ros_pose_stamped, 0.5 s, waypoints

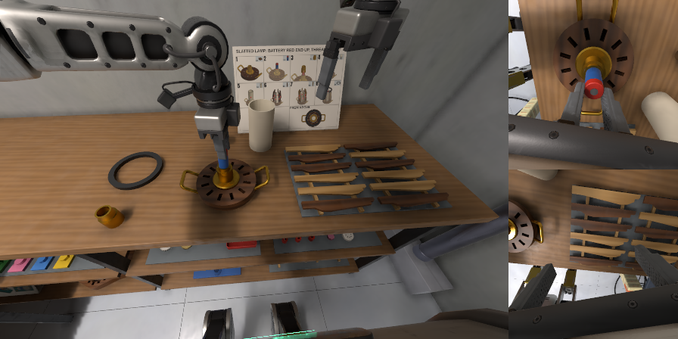R 473 -230 272, 0 0 -100, 33 -94 0, 110. L 437 39 150, 0 -1 -100, 98 -19 0, 25. Base. Head -5 48. Camera 119 -7 425, 67 -6 -74, -9 -100 0
right_pose: {position: {x: 0.4727, y: -0.2303, z: 0.2721}, orientation: {x: -0.986, y: -0.166, z: 0.000, w: 0.000}}
right_gripper: {position: 0.1100}
left_pose: {position: {x: 0.4370, y: 0.0386, z: 0.1495}, orientation: {x: 0.770, y: 0.638, z: -0.003, w: 0.004}}
left_gripper: {position: 0.0248}
base: {forward: 0.0000, left: 0.0000, turn_left: 0.000}
head: {pan: -0.088, tilt: 0.836}

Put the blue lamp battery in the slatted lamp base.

right_pose: {position: {x: 0.4726, y: -0.2305, z: 0.2720}, orientation: {x: -0.986, y: -0.166, z: 0.000, w: 0.000}}
left_pose: {position: {x: 0.4364, y: 0.0381, z: 0.1450}, orientation: {x: 0.770, y: 0.638, z: -0.009, w: 0.004}}
left_gripper: {position: 0.0003}
base: {forward: 0.0001, left: 0.0000, turn_left: 0.000}
